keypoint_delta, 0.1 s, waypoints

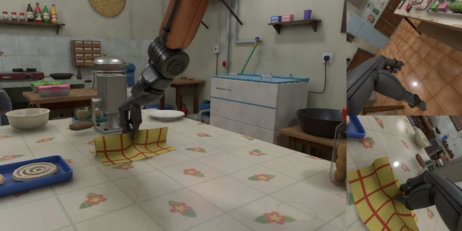R -100 190 655, 1 100 0, -79 1 62, 0, tips 14 35 103, 19 46 105, 3 46 104, -10 42 102. L -58 -10 -228, 0 100 0, 82 0 57, 81, tips 13 10 103, 18 -89 104, 3 -89 105, -11 -90 102. Camera 232, 0 21 98, 100 -1 0

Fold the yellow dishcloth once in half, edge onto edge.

R511448487500500500499500499t500511496i498491497m501498499r500500500 L500500500
